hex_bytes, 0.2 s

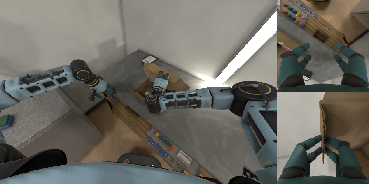R 148 395 419, 37 13 92, -9 99 -11, 0, tips 18 -7 131, 19 5 130, -19 6 131, -19 -6 129. L -182 473 340, 23 96 14, -97 20 15, 64, tips 19 40 131, 19 -41 131, -19 -40 131, -19 40 131. Base. Head 7 53. Camera 619, 0 80 60, 100 0 0

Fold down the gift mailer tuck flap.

80182F8048A07EF7C4FFF8008008008008008008008008008007F28178008008008008008006C8800800800800800800800800800800800800800800800800800
